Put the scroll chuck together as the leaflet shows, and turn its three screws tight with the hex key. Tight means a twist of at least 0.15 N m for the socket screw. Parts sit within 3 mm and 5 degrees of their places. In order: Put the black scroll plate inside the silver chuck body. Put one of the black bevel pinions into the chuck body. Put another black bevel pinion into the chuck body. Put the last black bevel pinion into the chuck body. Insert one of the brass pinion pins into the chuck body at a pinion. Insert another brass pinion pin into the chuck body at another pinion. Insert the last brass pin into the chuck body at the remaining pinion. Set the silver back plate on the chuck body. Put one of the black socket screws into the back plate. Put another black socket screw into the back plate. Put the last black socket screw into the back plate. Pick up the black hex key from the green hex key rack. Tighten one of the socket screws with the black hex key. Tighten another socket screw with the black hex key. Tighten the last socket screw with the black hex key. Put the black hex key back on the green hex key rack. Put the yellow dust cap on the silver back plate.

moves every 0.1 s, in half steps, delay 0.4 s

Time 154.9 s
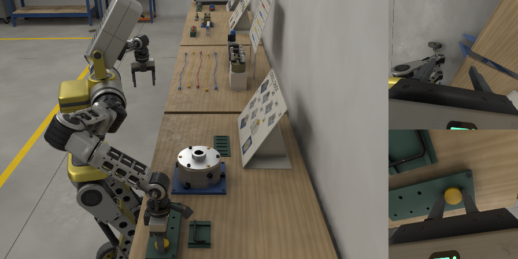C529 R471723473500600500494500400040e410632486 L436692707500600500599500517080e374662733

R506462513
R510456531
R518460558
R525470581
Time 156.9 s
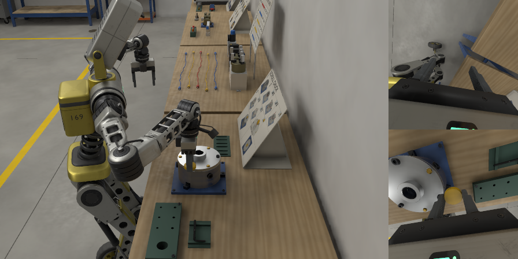C529 R493698543500600500494500400040e453660486 L436692707500600500599500517080e374663733

R508496527
hold
hold
hold
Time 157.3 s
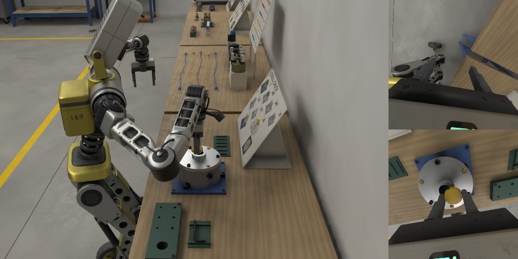C529 R499694562500600499494499400040e475667501 L436692707500600500599500517080e374662733

R502512500e495494495
R502524500e490490487
R500524498e488490485
R500518500e493494491
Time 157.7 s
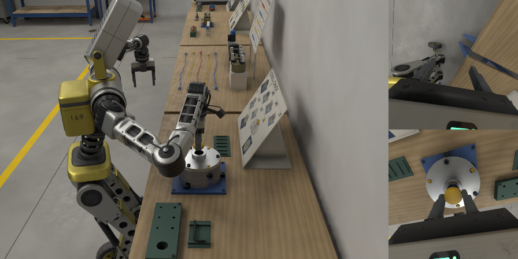C529 R500694566500600500494500400040e478667503 L436692707500600500599500517080e374663733

R500514500e495494495
R500514500e495496495
R500518500
R500514498
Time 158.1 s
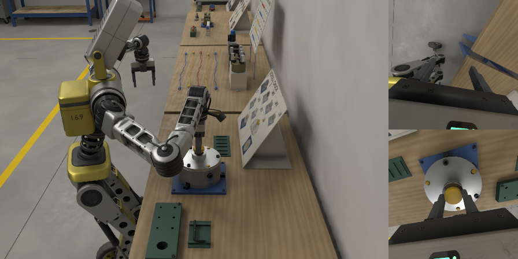C529 R500698565500600500494500400040e476665501 L436692707500600500599500517080e374663733

R500514498
R500512498500500500500
R500508498
R500502498
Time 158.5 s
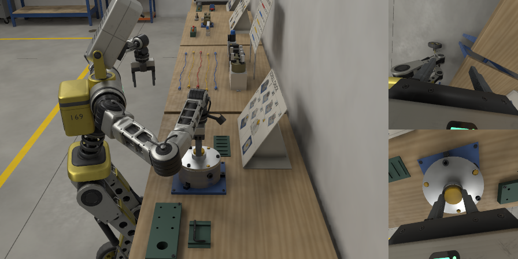C529 R500700566500600500494500400040e476664501 L436692707500600500599500517080e374662733

R500498498
R500494498
hold
hold
R500496498
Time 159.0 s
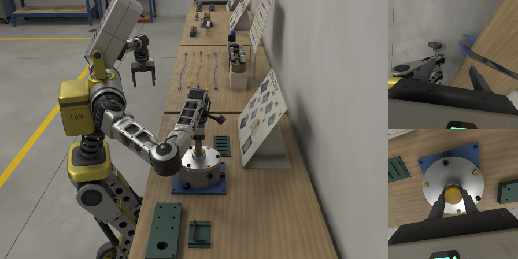C529 R500700566500600500494500400040e476664500 L436692707500600500599500517080e374662733

R500498498500500500516
hold
hold
hold
R500498500
